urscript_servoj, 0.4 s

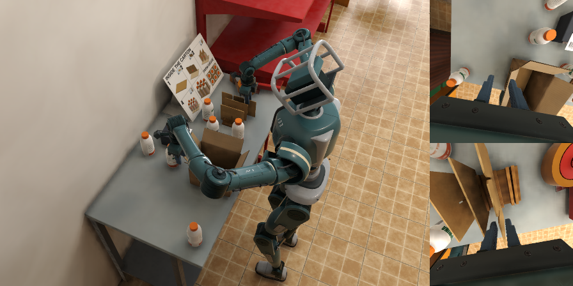R joints 108 67 -124 117 92 -76 49, 371 -315 985, -9 -1 -100, -3 -100 2, 18. L joints 124 50 -117 98 -69 88 42, 465 267 1153, 0 0 -100, 0 -100 0, 33. Torso joints 481. Base. Camera -48 1089 2432, 25 -58 -78, -92 -39 -1
servoj([1.8919, 1.1715, -2.1678, 2.0344, 1.6065, -1.3206, 0.8480]) # right
rq_move(213) # right
servoj([2.1698, 0.8728, -2.0485, 1.7103, -1.2012, 1.5275, 0.7394]) # left
rq_move(179) # left
set_torso([0.481])
set_base([0.000, 0.000, 0.0000])

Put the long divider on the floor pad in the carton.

servoj([1.8839, 1.1729, -2.1702, 2.0339, 1.5988, -1.3117, 0.8480]) # right
